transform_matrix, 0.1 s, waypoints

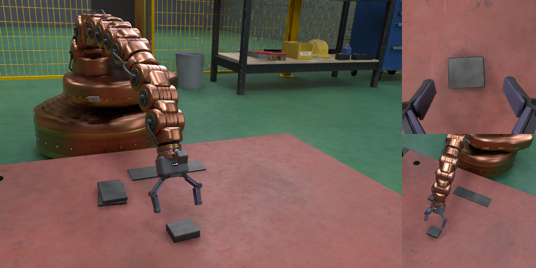R 564 659 141, 34 36 -87, 73 -68 0, 96. Camera 1266 989 618, -88 -35 -34, -38 92 4
matrix: 0.589 0.732 0.343 0.564 0.635 -0.681 0.365 0.659 0.500 0.003 -0.866 0.141; gripper: 0.096

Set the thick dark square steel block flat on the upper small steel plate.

matrix: 0.588 0.733 0.342 0.565 0.636 -0.680 0.365 0.661 0.500 0.003 -0.866 0.137
